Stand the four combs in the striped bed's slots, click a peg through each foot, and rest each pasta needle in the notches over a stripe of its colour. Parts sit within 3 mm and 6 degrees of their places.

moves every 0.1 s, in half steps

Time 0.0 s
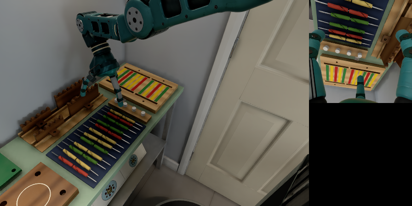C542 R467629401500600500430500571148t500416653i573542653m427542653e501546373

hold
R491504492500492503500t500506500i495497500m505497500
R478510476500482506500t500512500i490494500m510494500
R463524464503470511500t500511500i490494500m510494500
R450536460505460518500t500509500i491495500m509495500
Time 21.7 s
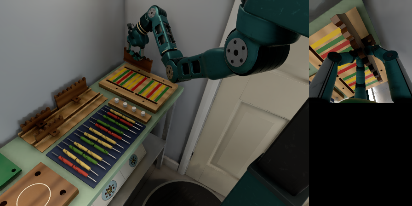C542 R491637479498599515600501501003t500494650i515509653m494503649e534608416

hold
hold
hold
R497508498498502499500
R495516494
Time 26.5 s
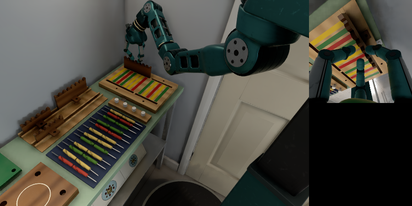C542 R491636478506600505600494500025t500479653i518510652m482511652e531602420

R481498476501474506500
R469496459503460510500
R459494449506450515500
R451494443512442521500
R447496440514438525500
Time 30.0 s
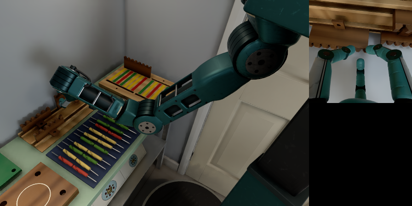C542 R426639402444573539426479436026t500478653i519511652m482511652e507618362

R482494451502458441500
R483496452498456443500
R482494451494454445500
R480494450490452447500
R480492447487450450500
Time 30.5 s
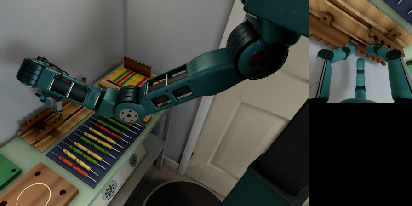C542 R422638389475595519455506411026t500478653i519511652m482511652e493604360

R479492444484448455500
R480492447482450461500
R481494453483454470500
R483496460488462479500
R484498468491470488500
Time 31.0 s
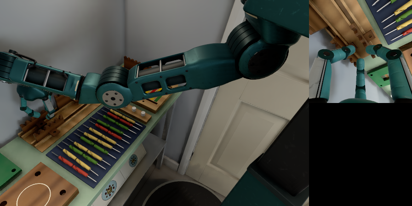C542 R418637377498600502491502400026t500478653i519511652m482511652e483588357

R489498482
R495498494498494499500
hold
hold
R502502501
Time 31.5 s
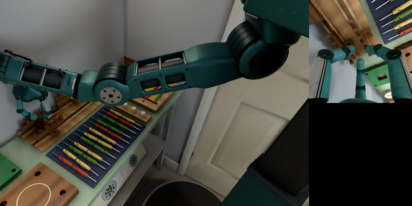C542 R417637374501600500499500400026t500478653i519511652m482511652e482585357

R502512501e502518501
R500526500e502530501
R500536500e502540501
R499534502e500536500
R499524502
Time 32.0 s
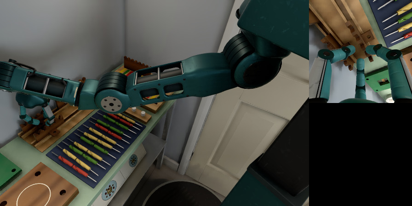C542 R417644374501600500499500400026t500478653i519511652m482511652e482592357

R500508500
hold
hold
hold
hold
R505512506
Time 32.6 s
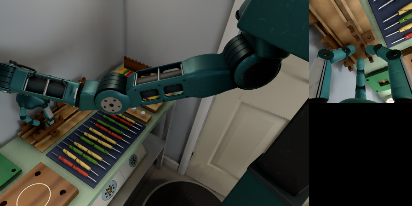C542 R417644374500600500499500400026t500478653i519511652m482511652e482592357

R508522509500498503500
R508530509
R505532504
R502530501
R500524500
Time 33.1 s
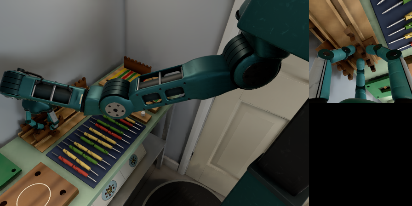C542 R418650376499600500500500400026t500478653i519511652m482511652e484597357

R500512500
R500506500
hold
hold
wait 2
Rt500506500i496498500m504498500
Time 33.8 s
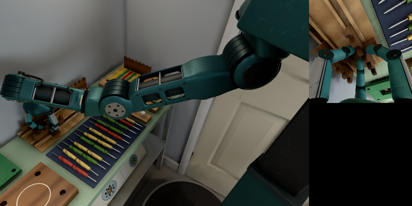C542 R418653376499600500500500400026t500479653i519511652m482511652e484598357

hold
Rt500506500i496498500m504497500
Rt500506500i496497500m505497500
Rt500506500i496497500
Rt500501500i500500499m505497500
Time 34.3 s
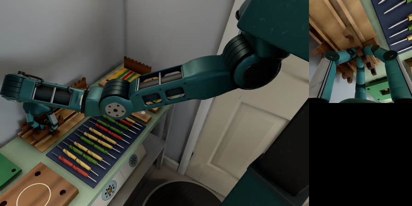C542 R418653376499600500500500400013t500487653i515509653m488507653e484598357

Rt500499499i500500499m505497499
Rm505497499
Rt500502499m501499499
Rt500511495i487492493m512493492
Rt500520490i476486485m522487484
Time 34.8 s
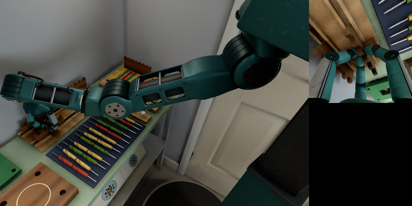C542 R418653376499600500500500400006t500491651i516509652m493504651e484598357

Rt500524485i468482476m529483475
Rt500520487m526485478
Ri469482477
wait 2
R500496500
R500492500
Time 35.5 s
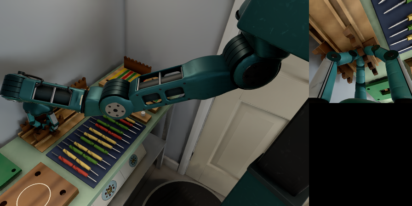C542 R418653376499600500500500400003t500494650i515509652m494503650e484598357

R499486502
R499480502
R499472502
R500466500
R501470498
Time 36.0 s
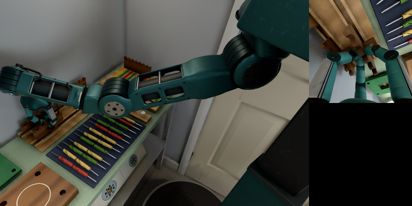C542 R418647376499600500500500400003t500494650i515509652m494503650e484597357

hold
hold
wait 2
R500496500
R500490500e499488502
R500478500e499476502
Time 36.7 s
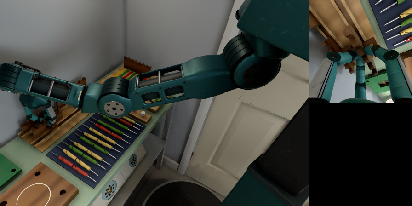C542 R418645376499600500500500400003t500494650i515509652m494503650e484596357

R500466500e500466500
R500458500e500460500
R500448500e499454502
R500446500e499452502
R502448501e499454502
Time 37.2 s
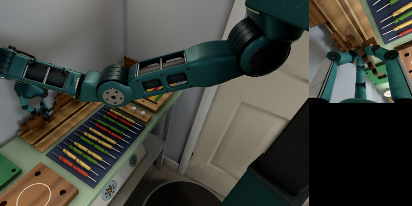C542 R418635376499600500500500400003t500494650i515509652m494503650e483585357

R502452501e500454500
R502454501e500454500
R500454500e500454500
R500456500e500456500
R500456500e500456500
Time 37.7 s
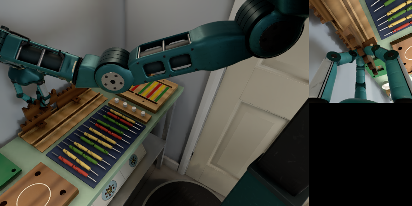C542 R418622376499600500500500400003t500494650i515509652m494503650e483574357

R500456500e500456500
R500458500e500458500
R501458498e500458500
R501458498e500456500
R500454500e500454500
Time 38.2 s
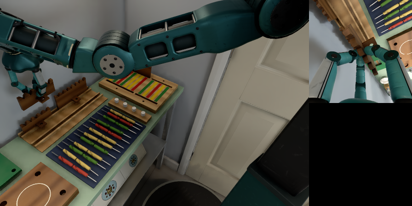C542 R418611376499600500500500400003t500494650i515509652m494503650e483562357

R500456500e500456500
R502456501e500458500
R500456500e500456500
R500458500e500456500
R500464500e500458500
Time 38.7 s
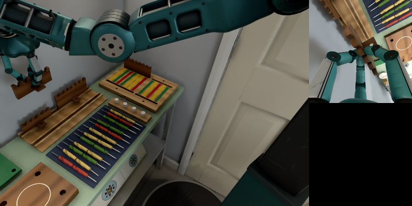C542 R418600376499600500500500400003t500494650i515509652m494503650e483551357

R500472500e502462501
R502484501e502478501
hold
R500500500
hold
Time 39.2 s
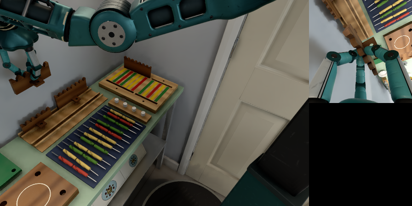C542 R418596376499600500500500400003t500494650i515509652m494503650e484546357

hold
hold
R504508508497508508500
R508518519492520514500
R514530531488530523500
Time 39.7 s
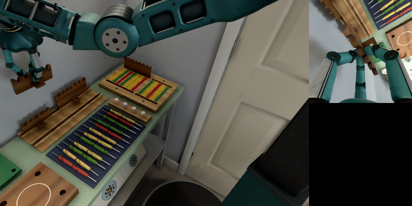C542 R418598378493600497491497400003t500494650i515509652m494503650e485550359

R520534540485540529500
R531540546485548534500
R541538549482554537500
R551538546482556537500
R559534545482558537500
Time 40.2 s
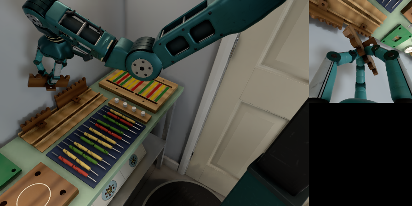C542 R427608389460591494453474415003t500494650i515509652m494503650e501570366

R561532541483558535500
R563532540483560532500
R560532540483562530500
R560530543484562528500
R560528543484562525500
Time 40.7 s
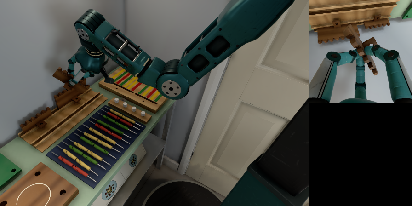C542 R442615400437577511428447454003t500494650i515509652m494503650e522585368

R563528543482564524500
R563526543480564523500
R563524543480564520500
R563520543478564519500
R566518542476564519500
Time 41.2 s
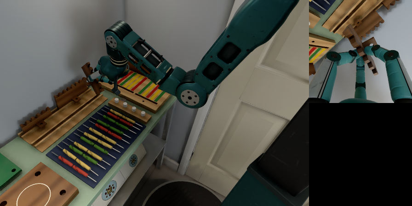C542 R458621412436569535429430508003t500494650i515509652m494503650e537591367

R567518541476564519500
R567518541474564518500
R567518541475564516500
R567516541474564515500
R567514541474564515500
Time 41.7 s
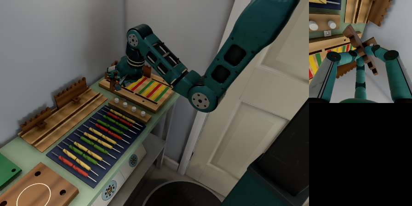C542 R474625422449569550455428553003t500494650i515509652m494503650e547594367

R567514541474564515500
R571516539475564514500
R575514537473564512500
R575514537473564512500
R574514538476566512500
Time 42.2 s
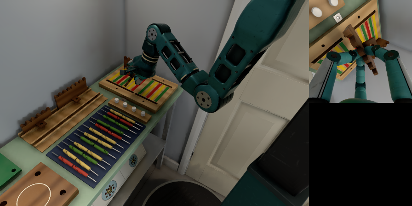C542 R495630433473578556509444582003t500494650i515509652m494503650e552594367

R567516541477566510500
R563514543477566510500
R557514543478566513500
R555514544478566513500
R547512543476564515500
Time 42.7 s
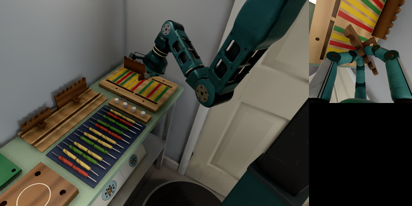C542 R511634444495588547560465571003t500494650i515509652m494503650e553594371

R542510544476564515500
R537512541477564518500
R534512541477564518500
R529512542476562519500
R525514544474560521500
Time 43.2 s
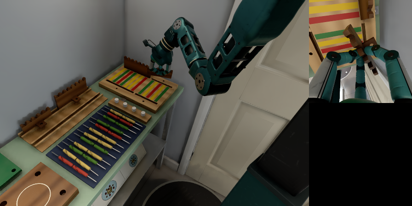C542 R519637454502596527594489532003t500494650i515509652m494503650e554592381

R521518538476556519500
R516522532480548517500
R510528523485536514500
R508532513491524508500
R504522505496512505500
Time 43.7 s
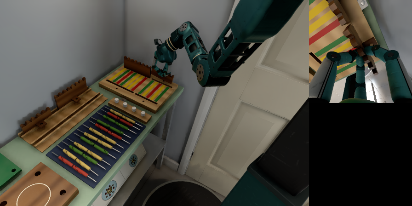C542 R523644460497599512600503499003t500494650i515509652m494503650e555589388

hold
R500500500
hold
R500500500
R500508500501500498500
R500516500
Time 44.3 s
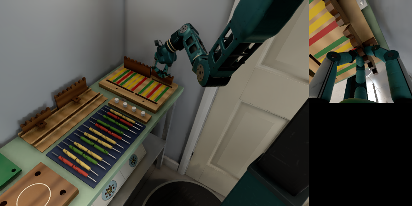C542 R523646460497599512600504498003t500494650i515509652m494503650e555589388

R500518500
R500514500
R500508500
R498504499
R498502496
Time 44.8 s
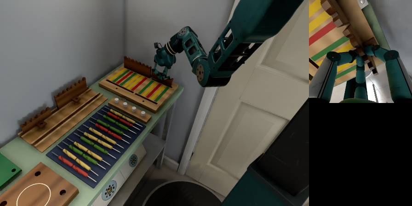C542 R523648460497599512600504498003t500494650i515509652m494503650e555589388

R498502496
R498502496
R497502498
R498502496
hold
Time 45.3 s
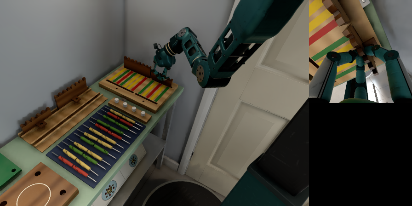C542 R522649459497599512600503498003t500494650i515509652m495503650e555590387

R502500497
R507502498497500500500
R511502498494500501500
R512502501493500500500
R506502502494500498500
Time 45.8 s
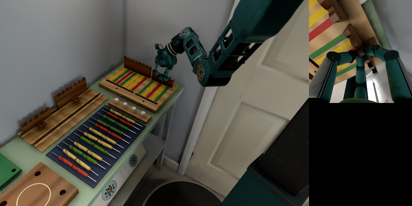C542 R524649459496599510600504498003t500494650i515509652m495503650e555589388

R502504501496500495500
R500506500496500495500
R500506500496500495500
R502506501498500493500
R500506500498500493500
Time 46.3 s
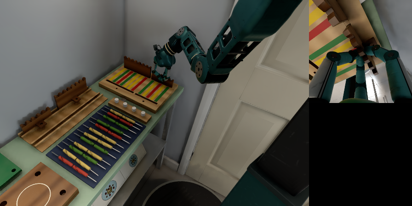C542 R523650459501600506600499498003t500494650i515509652m495503650e554588391

R500508500496500495500
R500512500
R499514502498500496500
R499512502
hold
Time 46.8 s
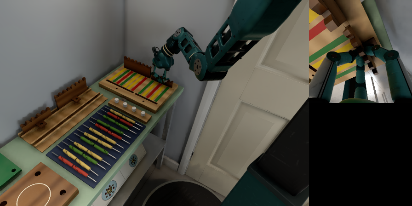C542 R523653459504600504600496498003t500494650i515509652m495503650e553587393

hold
Rt500518488
R500500503t500511492i476486484m517490486
R502500504t500497499i490494495m501499497
R502498504t500487503i501501500m489506502
R503494502t500486503i502501500m488507503
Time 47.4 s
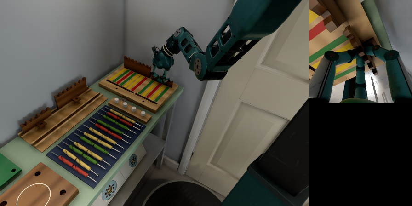C542 R523653460504600504600496498008t500490650i516509652m492505650e553587393

R502490501t500487503i503502500m488507503
R500482500t500495501i502501500m492504502
R498472499t500499500m498501500
R500460497t500502500
R500456497
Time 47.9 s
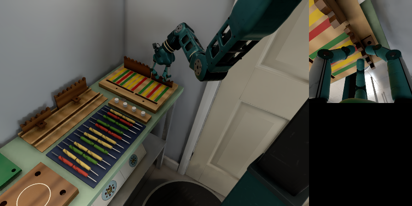C542 R523647460504600505600496498026t500479652i518510652m481511652e553587392

R500470500m501499500
hold
hold
hold
Rt500488500i493496501m491505500
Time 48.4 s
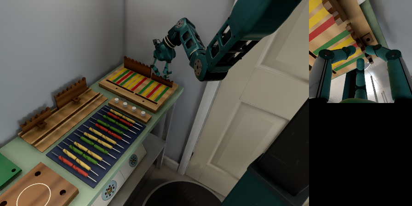C542 R523643460504600505600496498024t500480652i518510652m482510652e553587392

Rt500486500
Rt500485500m491505500
Rt500483500i493496499m490506500
Rt500485500m489506501
Rm489506500
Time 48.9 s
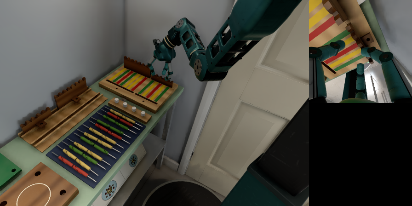C542 R523643460504600505600496498046t500454653i508505653m467519653e553587392

Rm490506500
hold
hold
hold
hold
R492498497504488495500
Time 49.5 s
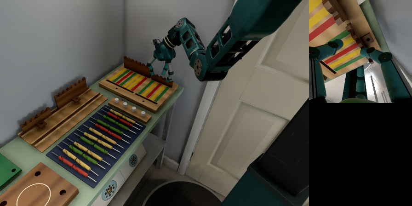C542 R523643460504600505600496498053t500452653i507504652m459524653e553587392

R486498492509476492500
R478498489512464487500
R472496484516456485500
R463494482520446483500
R460494480522438481500
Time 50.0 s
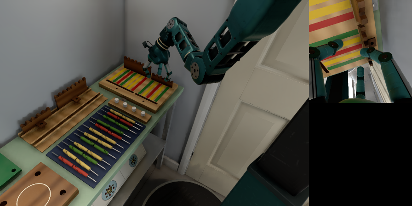C542 R519642457511598517596485525053t500452653i507504652m459524653e550588389

R456494479522436481500
R454492478522436481500
R452492477520436483500
R451492475520434483500
R448492476522434484500
